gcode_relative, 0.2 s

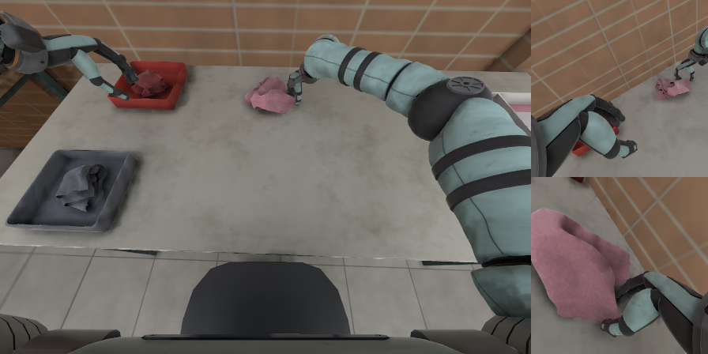R 735 -101 17, -4 -2 -100, 95 30 -5, 40, tips 13 13 105, 18 65 106, 3 65 106. L 514 274 220, 8 -34 -94, -100 0 -8, 35, tips 12 -15 104, 18 -63 105, 3 -64 105. Base. Head 0 49. Camera 192 1 450, 46 0 -89, 0 -100 0

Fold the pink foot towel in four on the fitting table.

T1 G91 G1 X3.8 Y-0.8 Z-0.8 A0.4 B-1.1 C-0.5 S30.9
T1 M100 (thumb) 0.0 1.3 0.0
T1 M100 (index) 0.0 -3.4 0.4
T1 M100 (middle) 0.0 -5.0 -0.1
T2 G91 G1 X0.0 Y0.0 Z0.0 A0.0 B0.0 C0.0 S35.2
